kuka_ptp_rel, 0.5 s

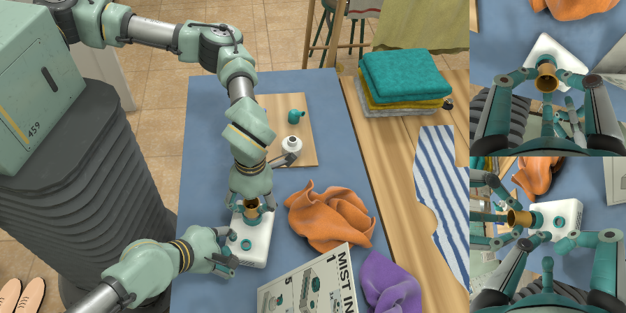R joints 89 45 -116 114 -136 24 28, 518 -72 908, 37 64 -67, -34 -58 -75, 9, tips 0 0 147, 16 9 108, -16 9 108. L joints 80 11 -81 79 -140 116 8, 542 14 926, 0 0 -100, 94 -34 0, 33, tips 0 23 146, 22 -13 146, -22 -13 146. Torso joints 381. Base. Camera 663 -376 1636, -22 57 -79, 95 29 -6

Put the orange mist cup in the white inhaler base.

R: GRIP(10.1)
L: PTP_REL {A1 -0.37, A2 0.10, A3 -0.08, A4 -0.07, A5 -0.12, A6 -0.37, A7 0.02}
L: GRIP(17.9)
L: SET_thumb({thumb_x 0.0, thumb_y 1.2, thumb_z 0.5})
